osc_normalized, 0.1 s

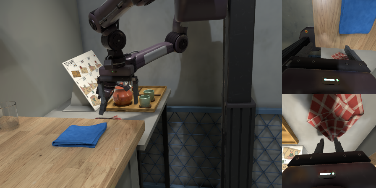R 484 -9 67, 32 -2 -95, 0 100 -2, 34. L 335 260 208, 0 0 -100, 99 -12 0, 110. Base. Camera 111 1169 515, 15 -94 -30, -99 -14 -7

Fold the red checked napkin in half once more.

[-0.024, -0.009, 0.025, -0.013, 0.026, 0.105, 0.39, -0.002, -0.002, 0.001, 0.000, 0.000, 0.000, -1.00, 0.000, 0.000, 0.000]
